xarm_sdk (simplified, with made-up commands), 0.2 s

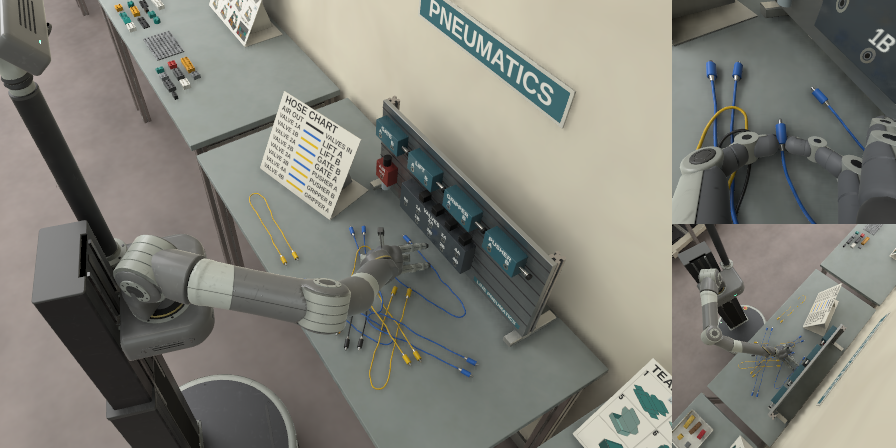R 690 231 15, 31 63 -71, 94 -31 13, 7, tips 0 -19 157, 30 116 164, 0 12 159, -30 121 161. Base. Camera 298 -835 1515, 14 63 -76, 97 -24 -2
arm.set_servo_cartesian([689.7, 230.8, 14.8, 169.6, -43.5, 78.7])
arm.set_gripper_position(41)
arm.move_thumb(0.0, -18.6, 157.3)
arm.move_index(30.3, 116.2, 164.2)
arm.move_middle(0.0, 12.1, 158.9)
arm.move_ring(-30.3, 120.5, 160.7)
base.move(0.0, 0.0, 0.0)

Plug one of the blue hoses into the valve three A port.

arm.set_servo_cartesian([670.0, 224.7, 34.9, 169.2, -43.6, 79.0])
arm.set_gripper_position(0)
arm.move_thumb(0.0, -15.1, 156.1)
arm.move_index(30.3, 120.0, 161.0)
arm.move_middle(0.0, 6.6, 156.8)
arm.move_ring(-30.3, 117.8, 162.2)
base.move(-0.1, 0.0, 0.0)
